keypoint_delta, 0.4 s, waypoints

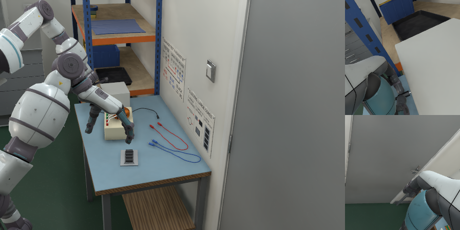R -180 670 1087, 0 100 0, 97 0 -24, 119, tips 21 -13 152, 30 130 154, 6 130 155. L -433 1138 2202, 17 99 1, 35 -5 -93, 0, tips 25 -44 134, 27 -69 136, 9 -56 79. Base. Camera 1974, 2 48 88, 100 -4 0

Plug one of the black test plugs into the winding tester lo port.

R500500500t500500500 L499501501505498499506498499t501492497i502509494m500500500 B500500500
